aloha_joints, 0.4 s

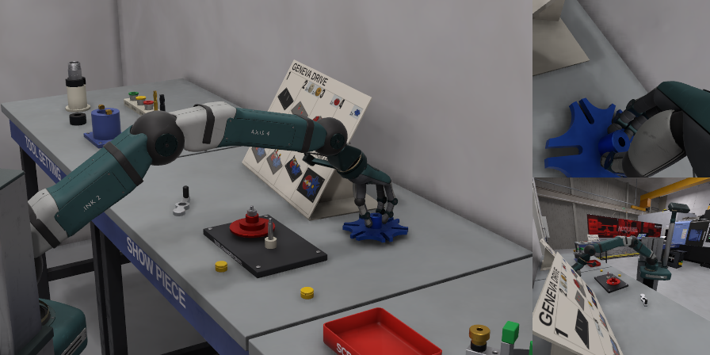R joints 49 50 54 36 -10, 562 -569 35, -4 -11 -99, 75 -66 4, 20, tips 14 29 124, 24 63 126, 6 64 125. Torso joints 477. Base. Camera -1174 -790 762, 91 24 -34, 25 -97 -1
[0.859, 0.872, 0.945, 0.631, -0.174, 0.20, 0.014, 0.029, 0.124, 0.024, 0.063, 0.126, 0.006, 0.064, 0.125, 0.477, 0.000, 0.000, 0.000]

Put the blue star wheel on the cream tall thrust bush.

[0.844, 0.547, 1.352, 0.549, -0.169, 0.04, 0.018, 0.054, 0.115, 0.021, 0.049, 0.121, 0.006, 0.053, 0.121, 0.477, 0.000, 0.000, 0.000]
